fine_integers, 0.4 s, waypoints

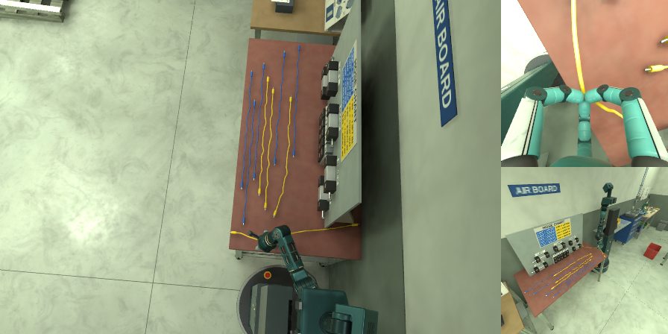R -142 323 70, 0 10 -99, 79 61 6, 3, tips 0 -11 137, 8 5 138, -9 5 138. Base. Camera -256 67 2122, 0 30 -95, 100 8 3
-14216,32349,6997,-13596,-27734,-1402,338,0,-1051,13668,820,474,13772,-864,499,13819,0,0,0

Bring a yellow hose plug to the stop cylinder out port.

-13284,32211,4780,-13619,-27768,-1352,0,0,-727,13380,80,58,13258,-95,95,13263,-7,0,-1
